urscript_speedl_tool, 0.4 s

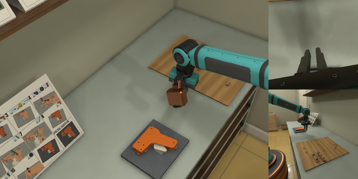R 167 968 884, -1 100 -1, 89 0 -46, 15. Camera 1060, -3 73 69, 100 4 0

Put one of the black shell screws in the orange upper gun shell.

speedl(in_tool([0.263, 0.060, 0.003, 0.00, -0.01, -0.24]), a=5)
rq_move(220)
